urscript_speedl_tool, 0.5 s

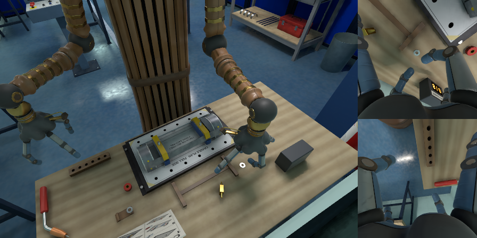R -575 663 464, 0 100 0, -45 0 -89, 149, tips 0 -84 179, 144 0 159, 0 85 179, -146 0 158. L 235 738 422, 0 100 0, -47 0 88, 34, tips 0 27 163, 146 0 157, 0 -27 163, -146 0 157. Base. Camera 813, -5 75 66, 100 6 0

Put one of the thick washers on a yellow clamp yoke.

speedl(in_tool([0.000, 0.000, 0.000, 0.00, 0.00, 0.00]), a=5) # right
rq_move(60) # right
set_thumb([0.000, 0.000, 0.000]) # right
set_index([0.000, 0.000, 0.000]) # right
set_middle([0.000, 0.000, 0.000]) # right
set_ring([0.000, 0.000, 0.000]) # right
speedl(in_tool([0.000, -0.003, 0.056, 0.00, 0.00, 0.00]), a=5) # left
rq_move(211) # left
set_thumb([0.000, 0.000, 0.000]) # left
set_index([0.000, 0.000, 0.000]) # left
set_middle([0.000, 0.000, 0.000]) # left
set_ring([0.000, 0.000, 0.000]) # left
set_base([0.000, 0.000, 0.000])
